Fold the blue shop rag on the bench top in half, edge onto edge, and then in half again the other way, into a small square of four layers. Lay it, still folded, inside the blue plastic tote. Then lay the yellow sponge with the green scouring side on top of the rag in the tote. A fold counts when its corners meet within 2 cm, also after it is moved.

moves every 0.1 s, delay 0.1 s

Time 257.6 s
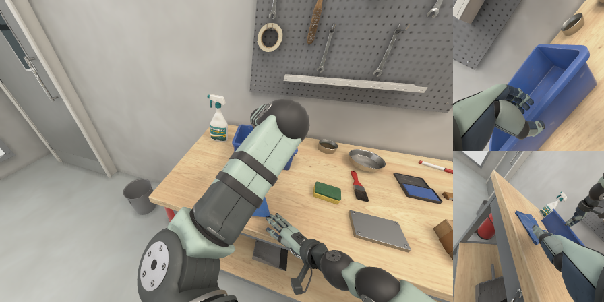C537 R547647317487597519467478592025t546587563i523621581m504628586r485623580e591578226 L545619411501600506473506404034t513484604i517438605m503438605r490438602e528542321

L497480493500499500500
L491485482500493500500
L484493470499487500500i500499500
L481497465500482500500
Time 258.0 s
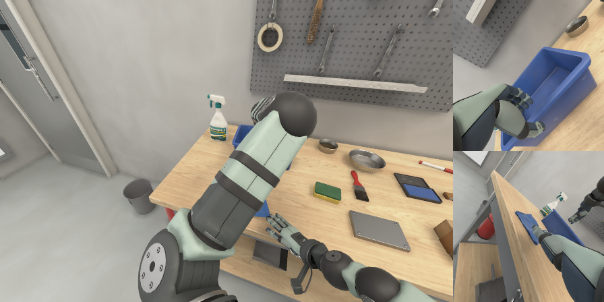C537 R547647316487597519467478592025t546587563i523621581m504628586r485623580e591578226 L542613406501600505480505402037t512485604i517436605m503435605r490435602e528537316

L481499465500479500500
L482502467500477500500
L482505470499475500500
L483507471499474500500e515506477
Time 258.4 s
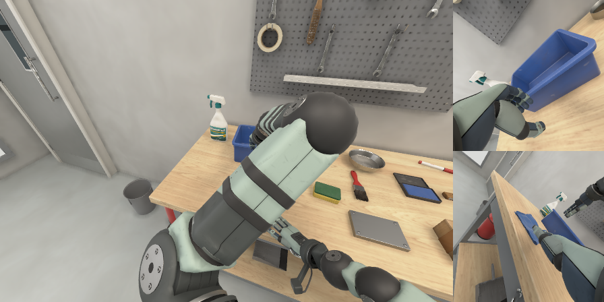C537 R547647317487597519467477592025t546587563i523621581m504628586r485623580e591578227 L534613392500600505513505401038t512486604i517435605m503435605r490435602e533532303

L484509472499473500500
L485512473500471500500
L486514474500470500500
L487516475499470499500
